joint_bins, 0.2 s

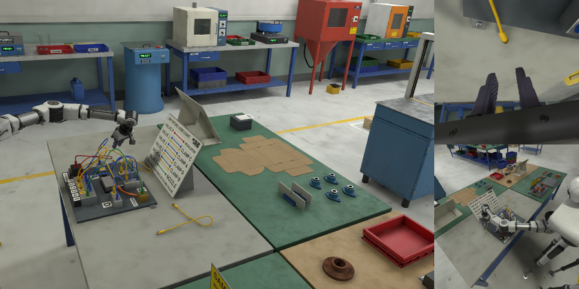R joints -50 89 99 63 -70 -105 44, 786 312 112, -30 45 -84, -82 -57 -1, 27. Torso joints 685. Base. Camera 574 -1567 1003, 35 83 -43, 93 -37 5

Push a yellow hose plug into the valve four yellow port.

132 119 135 121 130 136 125 62 127 128 128 128
